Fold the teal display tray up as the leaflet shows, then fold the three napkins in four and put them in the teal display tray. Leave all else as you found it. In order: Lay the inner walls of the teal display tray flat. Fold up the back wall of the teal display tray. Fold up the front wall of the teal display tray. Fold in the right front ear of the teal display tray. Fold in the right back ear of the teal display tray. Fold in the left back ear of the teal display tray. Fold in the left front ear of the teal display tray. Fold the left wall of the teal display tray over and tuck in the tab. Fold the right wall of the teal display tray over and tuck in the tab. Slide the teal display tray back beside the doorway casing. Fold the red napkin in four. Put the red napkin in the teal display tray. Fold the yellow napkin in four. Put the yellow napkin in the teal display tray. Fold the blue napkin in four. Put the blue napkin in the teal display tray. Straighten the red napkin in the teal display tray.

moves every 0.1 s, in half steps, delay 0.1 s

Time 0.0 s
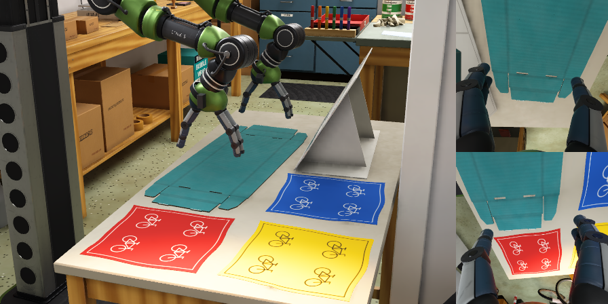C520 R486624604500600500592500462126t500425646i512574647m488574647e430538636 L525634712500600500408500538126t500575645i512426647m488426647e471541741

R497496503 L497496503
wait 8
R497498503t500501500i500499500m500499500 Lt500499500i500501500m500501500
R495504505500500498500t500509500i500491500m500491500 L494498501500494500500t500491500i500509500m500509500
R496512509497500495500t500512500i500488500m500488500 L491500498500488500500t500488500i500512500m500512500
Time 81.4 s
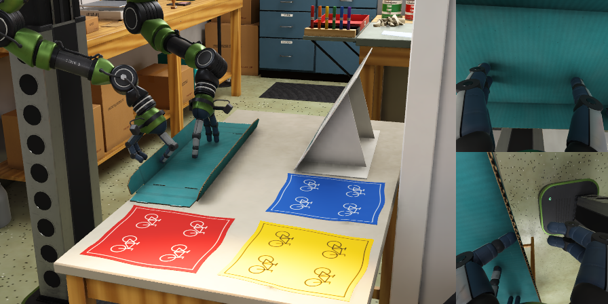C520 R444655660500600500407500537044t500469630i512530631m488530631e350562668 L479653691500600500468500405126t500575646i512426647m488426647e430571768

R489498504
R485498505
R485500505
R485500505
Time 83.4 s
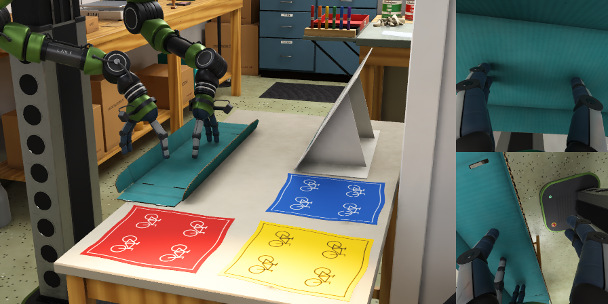C520 R441645660504600498412504548118t500431646i512566648m488566647e343558664 L479653691500600500468500405126t500575646i512426647m488426647e430571768

R502482498t500497499i500506499m500506499
hold
hold
hold
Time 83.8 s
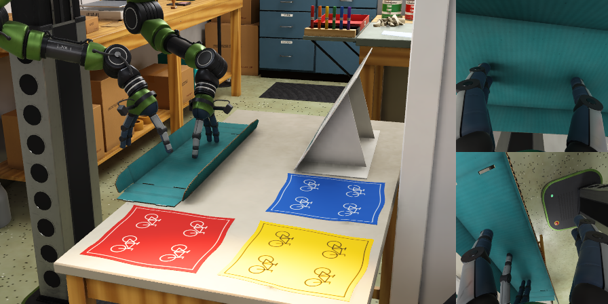C520 R441642660505600497414505551126t500425645i512574647m488574646e343558663 L479653691500600500468500405126t500575646i512426647m488426647e430571768

hold
R502500500 L502500500 B499500500
R506500499 L506500499 B497500500
R510500498 L510500498 B494500500
R514498498 L513498496 B492500500
R517498495 L519498494 B490500500
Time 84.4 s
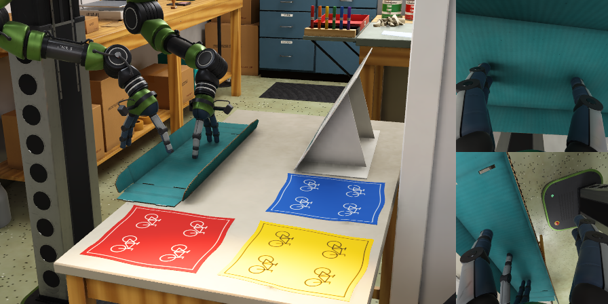C520 R441642660504600497414505551126t500425645i512574647m488574646e342559664 L479654691499600500468500405126t500575646i512426647m488426647e429571768

R523498492 L523498492 B488500500
R529500491 L527500491 B487500500
R531498490 L531498490 B486500500
R533498490 L533498490 B485500500
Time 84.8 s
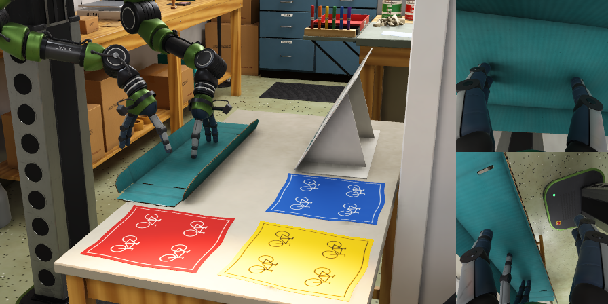C520 R441642660504600497414505551126t500425645i512574647m488574646e341561668 L478654691500600500468500405126t500575646i512426647m488426647e427571767

R534498488 L534498488 B484500500
R534500488 L534498488 B483500500
R534500488 L534498488 B483500500
R532498488 L532498488 B484500500
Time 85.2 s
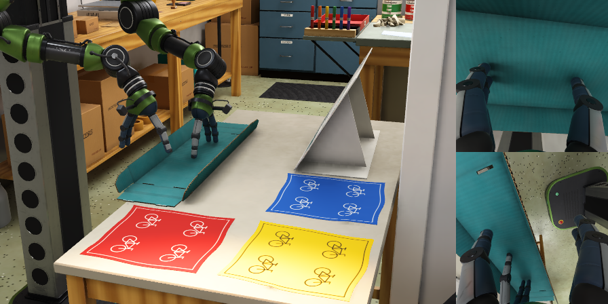C520 R441642660504600497414505551126t500425645i512574647m488574646e340563672 L478654691499600500468500405126t500575646i512426647m488426647e426570765

R531498490 L531500490 B486500500
R531498490 L531500490 B487500500
R529500491 L529500491 B488500500
R525500491 L525498491 B489500500
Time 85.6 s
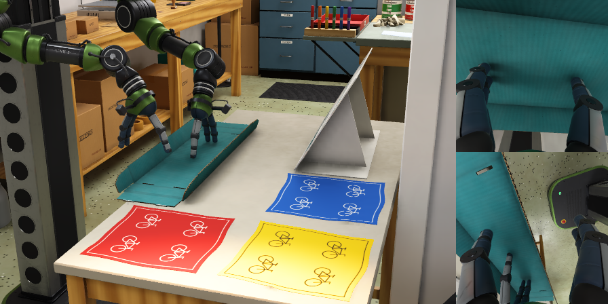C520 R440642660504600497414505551126t500425645i512574647m488574646e340565675 L478654692500600500468500405126t500575646i512426647m488426647e424569764

R519498493 L519498494 B491500500
R511498496 L513498496 B493500500
R508498499 L508498499
L504500499 B498500500
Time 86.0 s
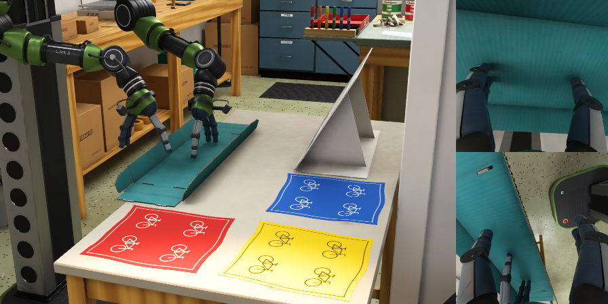C520 R440642660504600497414505551126t500425645i512574647m488574646e339566677 L478653692500600500468500405126t500575646i512426647m488426647e424568762

L502500500
hold
hold
R498498500
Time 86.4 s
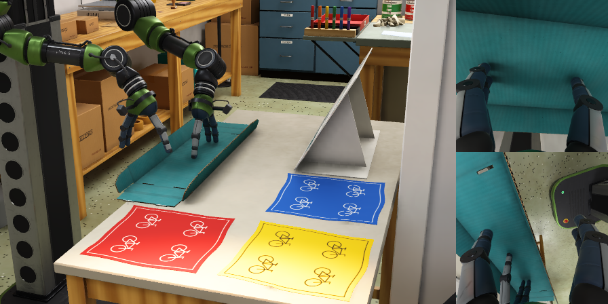C520 R441642660504600497414505551126t500425645i512574647m488574646e339566677 L478654691500600500468500405126t500575646i512426647m488426647e424568762

hold
hold
hold
R496500491498504498500
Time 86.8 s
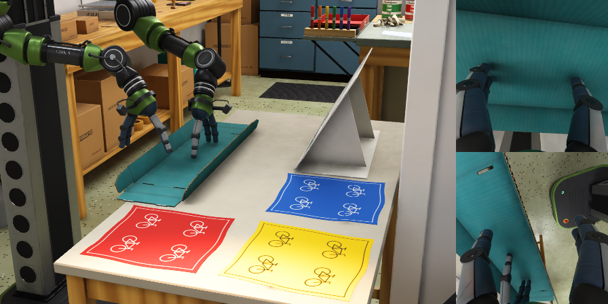C520 R441642660505600497414505551126t500425645i512574647m488574646e339566677 L478653691500600500468500405126t500575646i512426647m488426647e424568762

R492500477498508498500 L500502500
R484498456495516497500 L500504502
R481498438495522495500 L500506502
R479498427493528493500 L500506502
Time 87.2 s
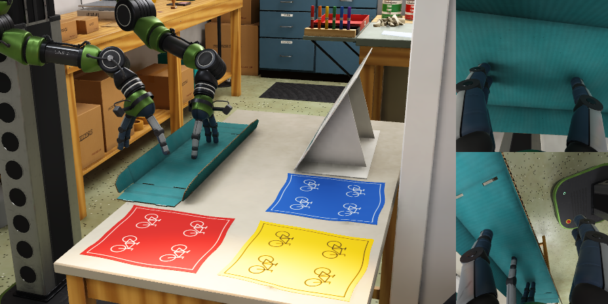C520 R439642653506600495419508558126t500425645i512574647m488574646e339566680 L479654691500600500468500405126t500575646i512426647m488426647e424567762

R480498424492530491500 L500508500
R482498424490528492500 L500508500
R482498424491528494500 L500510500i500500499
R482498424491528494500
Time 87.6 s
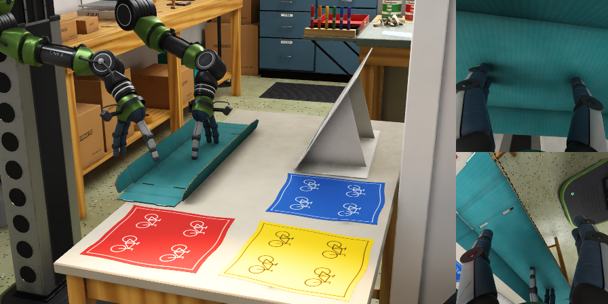C520 R437642642509599490429513569126t500425645i512574647m488574646e339566683 L479655691500600500468500405126t500575646i512425647m488425647e425567761

R480498422491530494500 Lm500501500
R480496420491530494500
R479496418491528494500 Li500502501
R484500420491526494500
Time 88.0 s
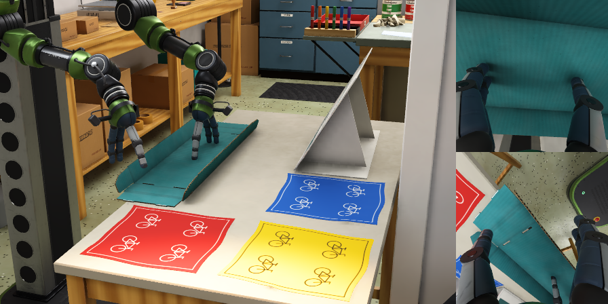C520 R433641626511598483444520580126t500425645i512574647m488574646e343567688 L479655691500600500468500405126t500575646i512425646m488425646e425567761

R486508423493524495500 Lt500501500m500502501
R493520426495520497500
R498528431498514498500
R500526443498510500500 Li500502502m500503501
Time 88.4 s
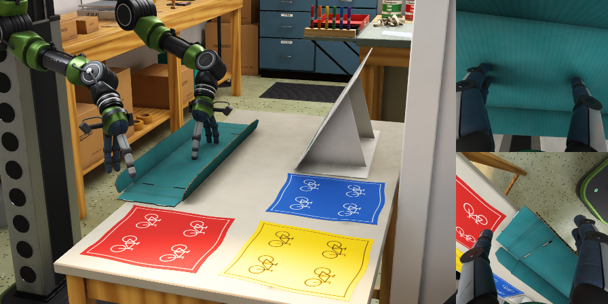C520 R432643615512597480454524586126t500425645i512574647m488574646e348568689 L479655691500600500468500405126t500575646i512425646m488425646e425567761

R501520459 Li500503502
R500510476498504500500
hold
L498508502
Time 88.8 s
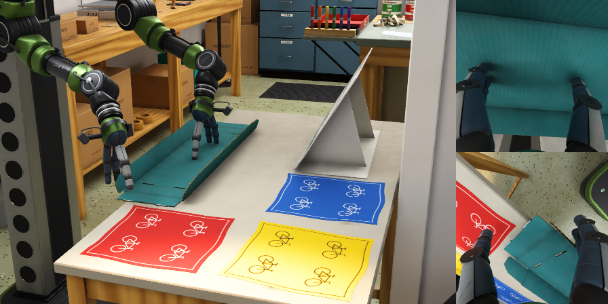C520 R432647607511597478457524587126t500425645i512574647m488574646e355569686 L479655691500600500468500405126t500576646i512425647m488425646e425567761

Lt500499499
hold
Lt500499500i500504501
L498508502500502500500
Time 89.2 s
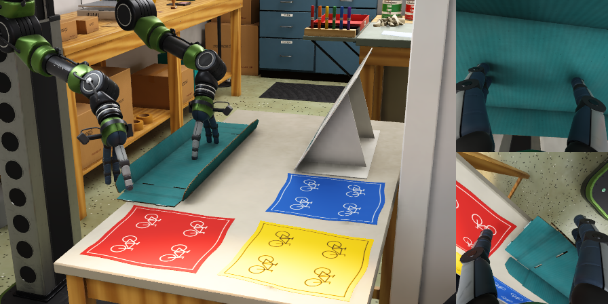C520 R432647607511597478458524587126t500425645i512574647m488574646e355569686 L479655691500600500468500405126t500576644i512425647m488425646e425567761

R500498502 Lm500503502
R502498502
Lm500504502
hold
Lt500498501
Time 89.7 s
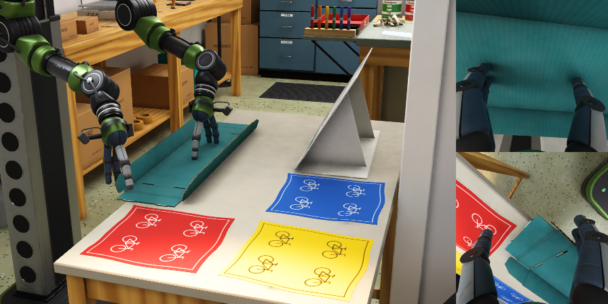C520 R432647607511597478458524587126t500425645i512574647m488574646e355569686 L479655691500600501468501405126t500576645i512426646m488426647e425567761

hold
Li500504502
R504500497 Lt500498502
R512500488
R521500480
R528498475
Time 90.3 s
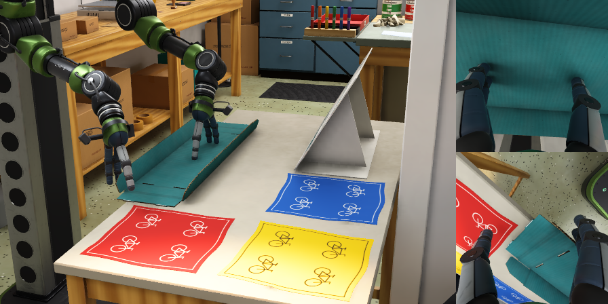C520 R433647606511597478457524587126t500425645i512574647m488574646e355569686 L479655691500600500468500405126t500576646i512426647m488426647e425567761

R537494477 Lt500497501
R544490482 Lm500504501
R549486491m500499501 Lt500497500
R551486501
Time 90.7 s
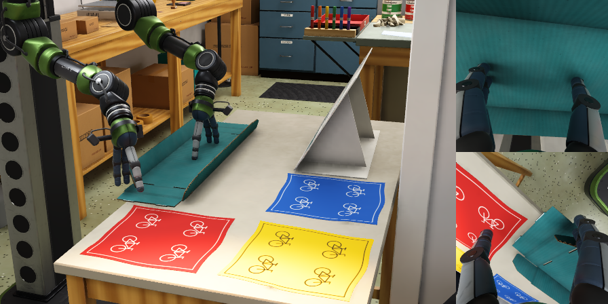C520 R440646603511597478457524587126t500425645i512574647m488575646e362571680 L479655691500600500468500405126t500575646i512426647m488426647e425567761

R553484511m500498501
R551486521
R548486532 Li500505501
R542490541
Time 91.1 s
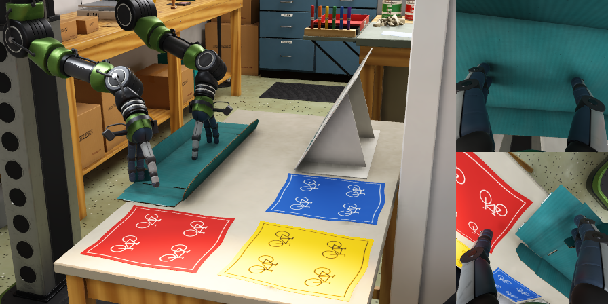C520 R449643605511597478457524587126t500425645i512574647m488573647e365571677 L479655691500600501468501405126t500575645i512426647m488426646e425567761

R535494549
R528498552 L498508502500500500500
R515500552 Lt500497502
R505502550m500501500 Li500504502
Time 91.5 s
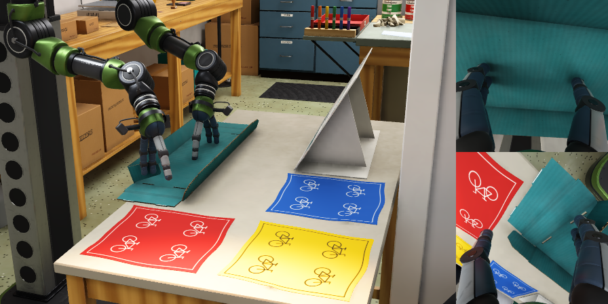C520 R454643613511597478457524587126t500425645i512574647m488573647e366571676 L479655691500600501468501405126t500576645i512426646m488426646e425567761

R498504543
R494504534
R496504523m500501499
Rm500502499 Lt500496501
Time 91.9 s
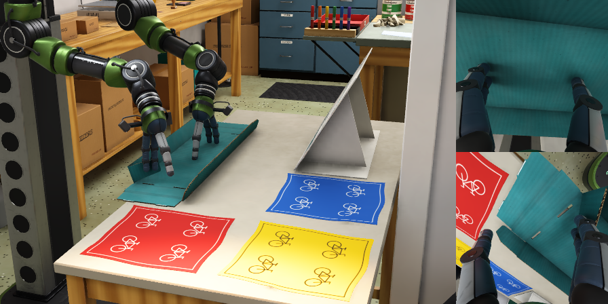C520 R454643620511597478458525587126t500425645i512574647m488573647e363571677 L479655691500600500468500405126t500576645i512426646m488426646e425567761

Li500504502m500504502
Rm500501499
R498500500
Lt500497502i500505502
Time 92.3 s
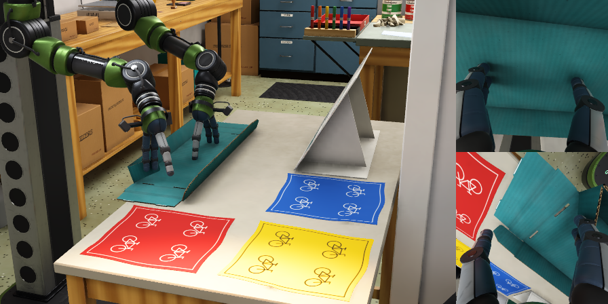C520 R454644621511597478458524587126t500425645i512574647m488574647e363571677 L479655691500600501468500405126t500575645i512426647m488426647e425567761

Rm500501500
R498500502
R497500507
R496502513
R495502515
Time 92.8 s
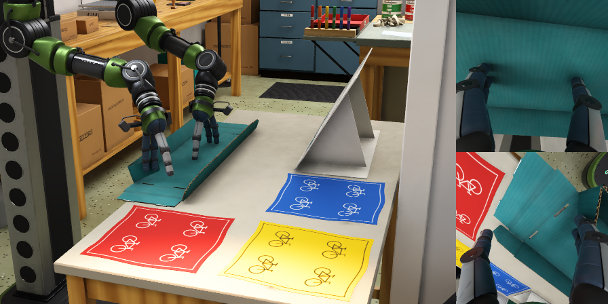C520 R454644621511597478458524587126t500425645i512574647m488574647e362571677 L479655691500600500468500405126t500575646i512426647m488426647e425567761

R493502516
R494500511
Ri500502499
hold
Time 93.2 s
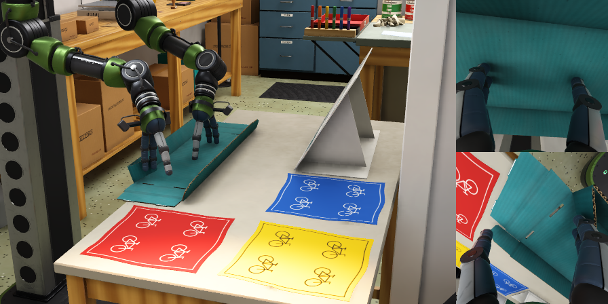C520 R453644623511597478458524587126t500425645i512573647m488575646e361571677 L479655691500600500468500405126t500575646i512426647m488426647e425567761

hold
R503498495
R506496487 Lt500496501
R509494472i500503499 Li500504501m500504501
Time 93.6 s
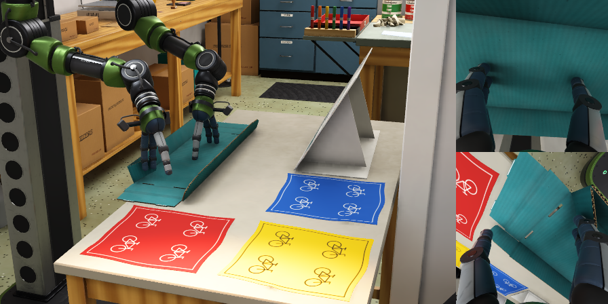C520 R453644623511597478458524587126t500425645i512573647m488575646e361571677 L479655691500600500468500405126t500575646i512426647m488426647e425567761

R509492458
R504492444i500502499
R497492438i500499500
R483496438
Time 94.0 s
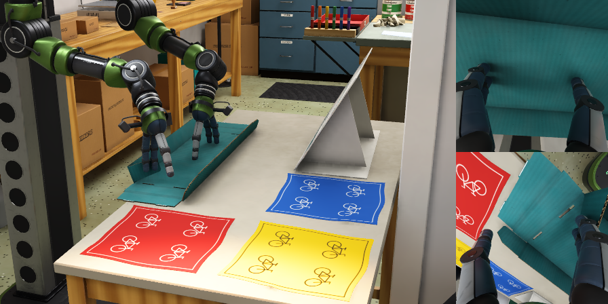C520 R455643617511597478457524587126t500425645i512576646m488574646e364571677 L479655691500600500468500405126t500575645i512426646m488426646e425567761

R471498442
R461502452
R456504461
R467504477
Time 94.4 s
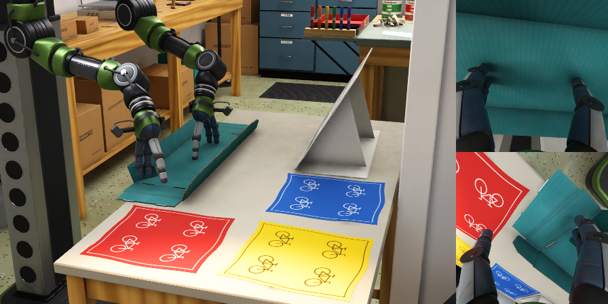C520 R451643606511597479457524587126t500425645i512574646m488574646e366571677 L479655691500600500468500405126t500575645i512426646m488426646e425567761

R482502489
Li500504502
hold
hold
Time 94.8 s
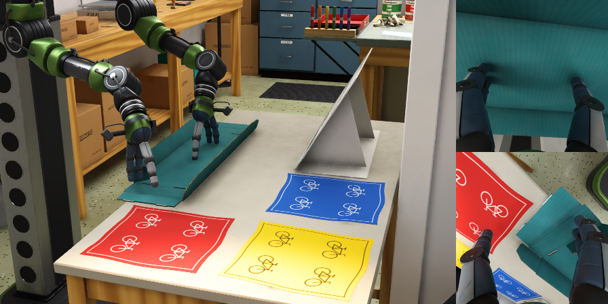C520 R447643603511597478457524587126t500425645i512574646m488574646e364571678 L479655691500600500468500405126t500575645i512426646m488426646e425567761

R506500499504500501500 Lt500497502m500505502
R516500497509500504500
R533498490518500509500
R546498486523500512500 Lm500504502
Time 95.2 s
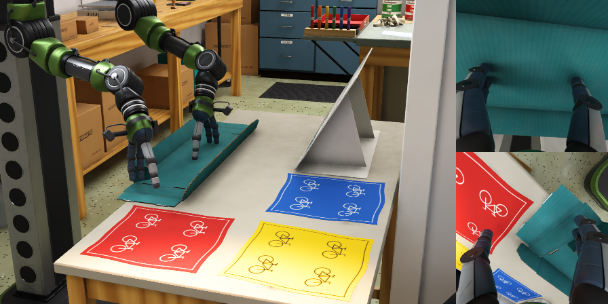C520 R449644603508598483457519588126t500425645i512574646m488574646e368571676 L479655691500600500468500405126t500575646i512426647m488426647e425567761

R556498484527500513500
R558500483529500513500
R560498485531500513500
R559498489531500513500 Lt500497501
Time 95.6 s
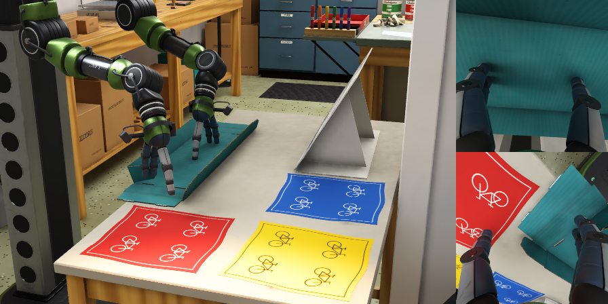C520 R457644601501600497456504590126t500425645i512574646m488574646e378570668 L479655691500600500468500405126t500575646i512426647m488426647e425567761

R554500505527500513500
R545504524524500512500
R533508549518500509500
R524510567513500506500
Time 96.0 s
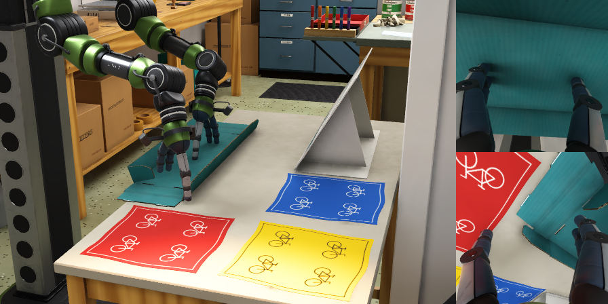C520 R467645603493599514457484589126t500425645i512574646m488574646e393566658 L479655691500600500468500405126t500575646i512426647m488426647e425567761

R518514578511500504500 Lt500497500
R514514577511500504500
R512512565509500504500
R505506548507500503500 Lt500497501m500504501
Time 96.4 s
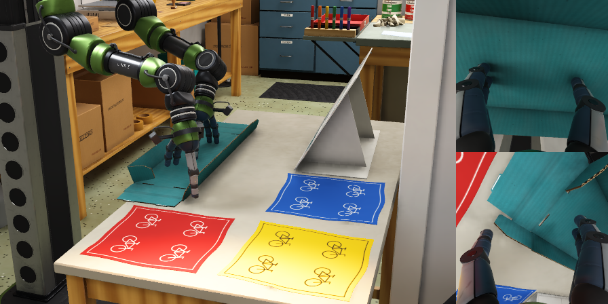C520 R469647615490598519457478588126t500425645i512574646m488574646e394567660 L479655691500600501468501405126t500575645i512426647m488426647e425567761

R489502528504500501500
R470498514 Lt500497502
R459492509
R453488512
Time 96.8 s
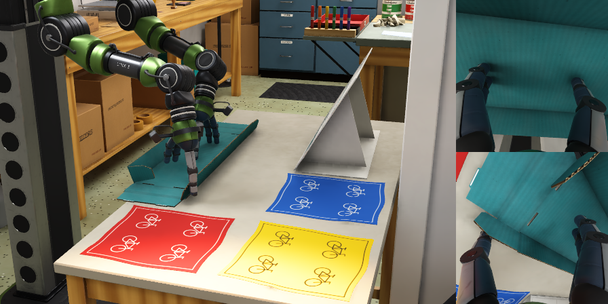C520 R467647620490597522457476587126t500425645i512574646m488574646e392567662 L479655691500600501468501405126t500575645i512426647m488426646e425567761

R455484522
R457484530 Li500504501
R462484539 Lt500497502
R470486546t500501501 Lm500503502
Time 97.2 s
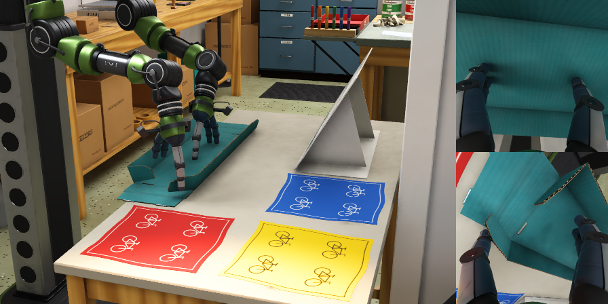C520 R459645623490597521457476587126t500424645i512574646m488574646e384569667 L479655691500600500468500405126t500575645i512426647m488426646e425567761

R477488553
R486492555
R494494556 Lm500503501
R504496554
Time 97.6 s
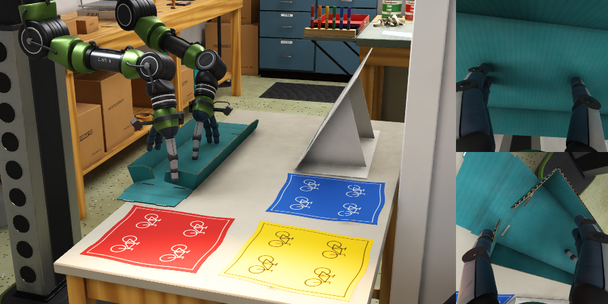C520 R455643633490597521457476587126t500424646i512574646m488574646e376571672 L479655691500600500468500405126t500575646i512426646m488426647e425567761

R512498553t500502500 Lt500497501
R519500547
R524504542
R529504535
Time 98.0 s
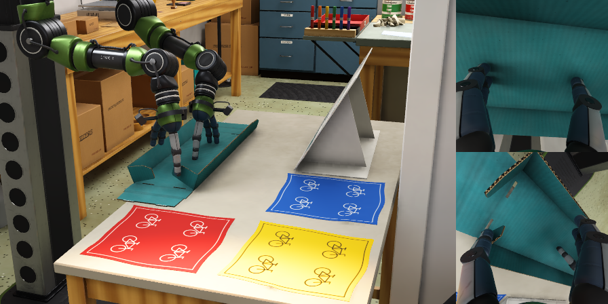C520 R457642641490597521457476587126t500426646i512574646m488574646e375571672 L479655691500600500468500405126t500575646i512426646m488426647e425567761

R532506531 Lt500497501
R535506524 Lm500503501
R532508519t500499500
R527508513 Lt500497501i500503502
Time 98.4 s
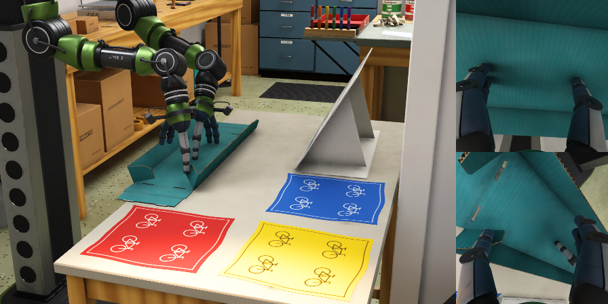C520 R463644646489597522458476587126t500426645i512574646m488574646e379571672 L479655691500600500468500405126t500575646i512426646m488426647e425567761

hold
hold
R491496497 Li500503501
R480492491
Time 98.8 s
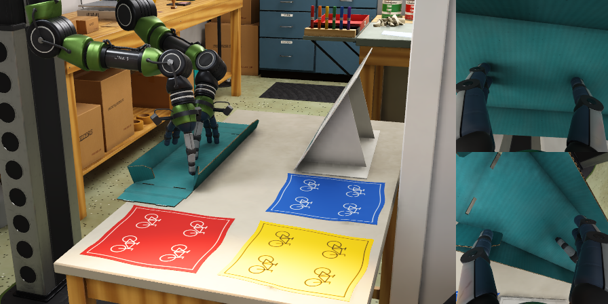C520 R465644647489597522458476587126t500425645i512574646m488574646e382570672 L479655691500600500468500405126t500575645i512426647m488426647e425567761

R467490484
R461492475
R459492465
R462494456
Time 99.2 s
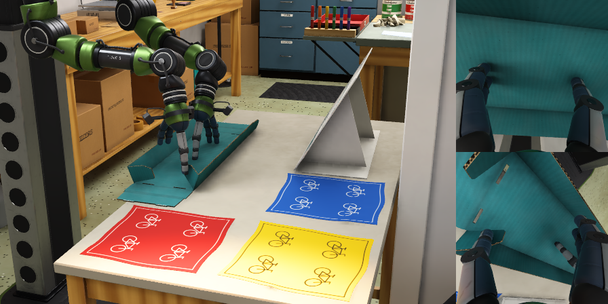C520 R460643643490597522457476587126t500425646i512574646m488574646e377571672 L479655691500600500468500405126t500575645i512426647m488426647e425567761

R470498448
R480500445
R492504443
R499504447
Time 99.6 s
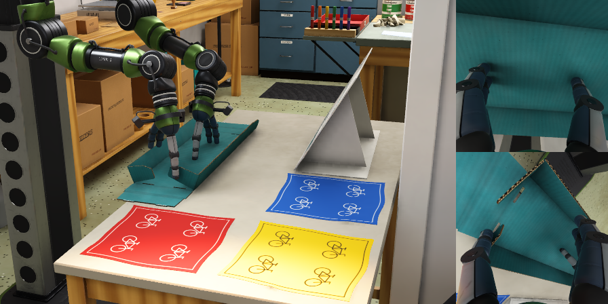C520 R456643634490597522457476587126t500425645i512574646m488574646e376571672 L479655691500600500468500405126t500575645i512426647m488426647e425567761

R502504463
R501502482
hold
Lt500498501
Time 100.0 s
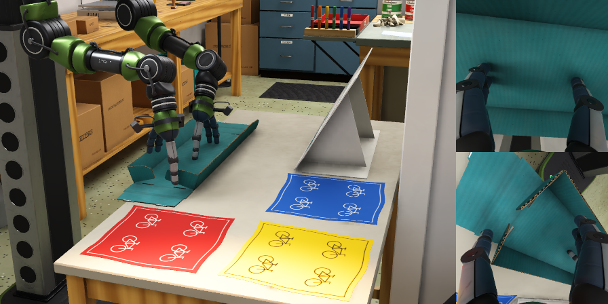C520 R456644629490597522457476587126t500425645i512574646m488574646e378570670 L479655691500600500468500405126t500575645i512426647m488426647e425567761

hold
L497506505
R498490500498502500500 L497496505i500502501
R498478498496502499500 L497480507
R498458498493506497500 L500454510
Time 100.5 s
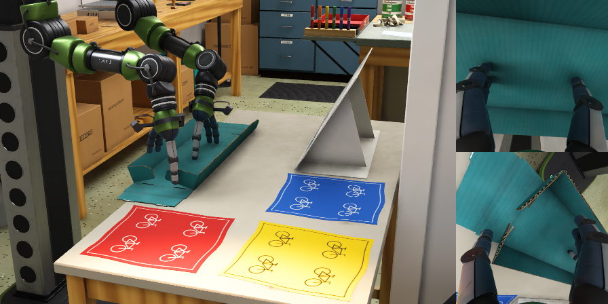C520 R456643629490597521458476588126t500425645i512574646m488574646e378571670 L479654691500600501468501405126t500575646i512427647m488427647e425567761

R496444501489508496500 L505432515t500499500i500500499m500499499
R500450512489514496500 L518436533502500498500t500501499i500498499m500498499
R507466525489520496500 L534454553506500497500t500502499
R513486538491524497500 L549474566508500497500
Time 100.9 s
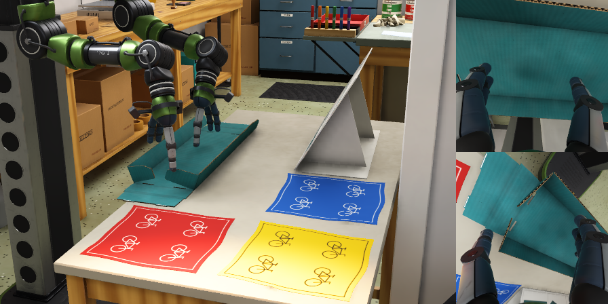C520 R456634630494599516464483592126t500425645i512574646m488574646e375571672 L482644696501600501468502405126t500574646i512427647m488427647e422569765

R516500546494524499500 L554484572508500499500m500499500
R519508549494524501500 L554488572508500499500
R517510550494526501500 L552486574508500499500
R517508552494526499500 L552486574508500497500
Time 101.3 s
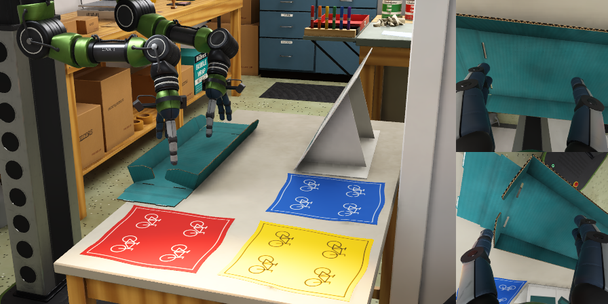C520 R459635636496599513476487596126t500425645i512574646m488574646e375571673 L490642707502600505468505406126t500575645i512426647m488426647e423568767

R517506552494526499500 L552486574508500497500
R517508552494524499500 L552488574509500496500
R517510550494524499500 L554488574509500496500
R517510550494526499500 L556490575509500496500
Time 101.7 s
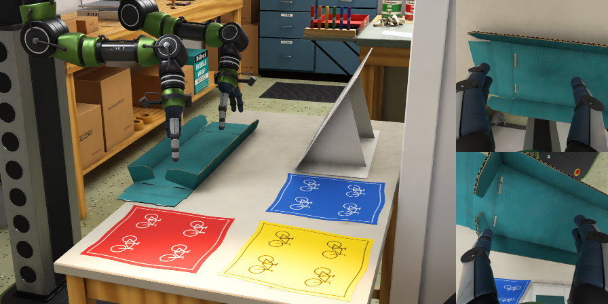C520 R463637646498600508493491599126t500425645i512574646m488574646e378571673 L500639721504599510468511406126t500575645i512426647m488426647e427568769

R517508550496526499500 L556490575508500497500
R517508550496526499500 L556488575508500499500
R517506550496526501500 L554484574508500499500
R519506549494526501500 L554484574509500496500
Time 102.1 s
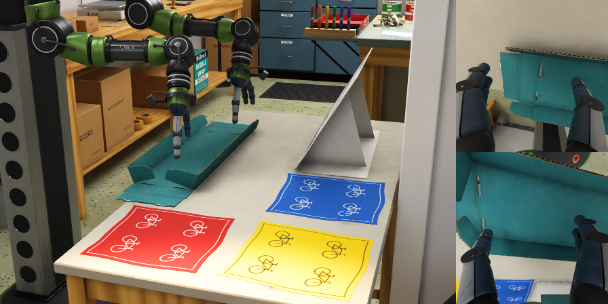C520 R465638653500600506507494600126t500425645i512574646m488574646e380570674 L509638733505599514468515406126t500575645i512426647m488426647e430567770

R517508548494526501500 L552486574509500496500
R517514548494522499500 L552486574509500496500
R517522548496520499500 L552490572508500497500
R517534548498516500500 L557500557506500497500
